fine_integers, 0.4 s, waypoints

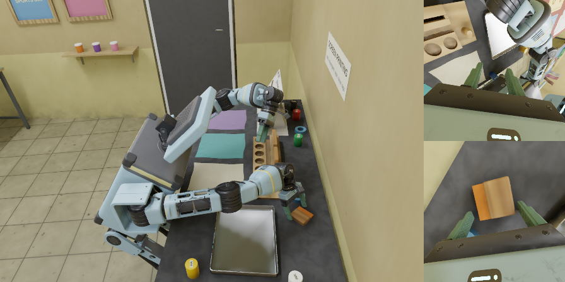R 693 -32 19, 32 -28 -91, -66 -75 0, 96. L 530 139 293, -26 -56 -79, -34 -71 62, 50. Base. Camera 518 -1008 1112, -15 80 -58, 99 12 -9
69335,-3175,1904,27380,-10313,6038,9641,53049,13919,29333,24224,-5467,-1852,4990,0,0,0

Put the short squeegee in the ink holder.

69337,-3174,1805,27425,-10231,6010,5641,53048,13911,29321,24226,-5476,-1854,4990,-71,39,2
